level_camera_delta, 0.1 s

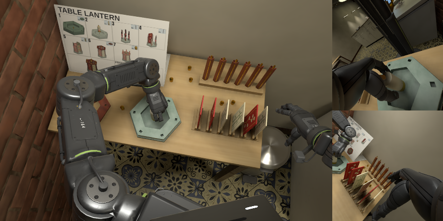R 337 754 225, -15 98 10, -13 -12 98, 81, tips 13 -10 103, 18 89 104, 3 90 105, -11 90 102, -24 88 86. L -46 986 355, -1 100 1, -39 -1 92, 50, tips 12 -8 105, 20 -70 105, 6 -71 106, -8 -34 53, -18 -33 49. Base. Camera 1063, 0 94 34, 100 0 0

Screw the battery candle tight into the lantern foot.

R500500500t500500500i500500500m500500500r500500500l500500500 L499500499511453508500t500500500i500499500r500500502l500500500 B500500500
